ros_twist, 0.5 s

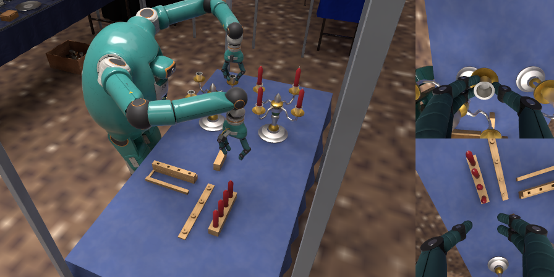R 498 -411 1011, 0 0 -100, -87 49 0, 43, tips 0 -31 145, 12 30 147, -12 30 146. L 445 139 984, 0 -2 -100, 98 -21 0, 19, tips 0 19 145, 12 -16 146, -12 -17 146. Base. Camera 550 -1329 1883, -12 74 -66, 99 14 -2

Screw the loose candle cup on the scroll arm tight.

right_twist: {linear: {x: 0.000, y: 0.000, z: 0.000}, angular: {x: 0.00, y: 0.00, z: 0.00}}
right_gripper: {position: 0.044}
right_thumb: {thumb_x: 0.000, thumb_y: 0.000, thumb_z: 0.000}
right_index: {index_x: 0.000, index_y: 0.000, index_z: 0.000}
right_middle: {middle_x: 0.000, middle_y: 0.000, middle_z: 0.000}
left_twist: {linear: {x: 0.000, y: -0.002, z: 0.000}, angular: {x: 0.00, y: -0.04, z: -2.04}}
left_gripper: {position: 0.004}
left_thumb: {thumb_x: 0.000, thumb_y: 0.000, thumb_z: 0.000}
left_index: {index_x: 0.000, index_y: 0.000, index_z: 0.000}
left_middle: {middle_x: 0.000, middle_y: 0.000, middle_z: 0.000}
cmd_vel: {linear: {x: 0.000, y: 0.000}, angular: {z: 0.000}}
